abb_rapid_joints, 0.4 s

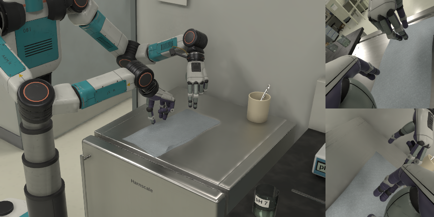R joints 62 9 -76 87 67 -61 -13, 451 176 67, 0 -1 -100, 11 99 -1, 31, tips 15 24 123, 23 70 123, 7 70 123, -8 32 78, -18 32 70. L joints 15 38 11 98 67 -92 -48, 468 355 79, 1 0 -100, -62 78 -1, 93, tips 15 10 122, 24 -103 119, 6 -105 123, -9 -31 78, -19 -32 71. Torso joints 460. Camera 1245 -867 758, -53 72 -45, 80 60 1
T_ROB_R: MoveAbsJ [61.8,9.0,-75.6,86.6,67.4,-60.7,-13.3], vmax, fine, tool0;
T_ROB_R: g_MoveTo 31.1;
T_ROB_R: Set_thumb [14.7,24.2,122.5];
T_ROB_R: Set_index [23.3,70.1,122.8];
T_ROB_R: Set_middle [6.7,70.4,122.7];
T_ROB_R: Set_ring [-8.3,31.5,77.8];
T_ROB_R: Set_little [-18.3,32.1,70.0];
T_ROB_L: MoveAbsJ [15.0,37.9,10.5,98.4,67.2,-92.0,-47.5], vmax, fine, tool0;
T_ROB_L: g_MoveTo 93.1;
T_ROB_L: Set_thumb [15.3,10.3,122.2];
T_ROB_L: Set_index [23.8,-103.3,119.2];
T_ROB_L: Set_middle [6.4,-104.6,123.1];
T_ROB_L: Set_ring [-8.7,-31.2,78.1];
T_ROB_L: Set_little [-18.6,-32.2,70.6];
Set_torso [459.9];

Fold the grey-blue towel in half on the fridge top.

T_ROB_R: MoveAbsJ [62.1,8.4,-76.6,87.0,66.9,-59.5,-12.0], vmax, fine, tool0;
T_ROB_R: g_MoveTo 31.6;
T_ROB_R: Set_thumb [14.7,23.7,122.7];
T_ROB_R: Set_index [23.3,71.2,122.8];
T_ROB_R: Set_middle [6.8,71.4,122.7];
T_ROB_R: Set_ring [-8.3,31.3,77.3];
T_ROB_R: Set_little [-17.9,32.2,69.8];
T_ROB_L: MoveAbsJ [15.2,37.9,10.4,98.2,67.3,-92.1,-47.7], vmax, fine, tool0;
T_ROB_L: Set_thumb [15.3,9.2,122.2];
T_ROB_L: Set_index [23.7,-103.7,119.7];
T_ROB_L: Set_middle [6.5,-104.7,123.1];
T_ROB_L: Set_ring [-9.5,-31.4,77.9];
T_ROB_L: Set_little [-18.1,-32.3,71.2];
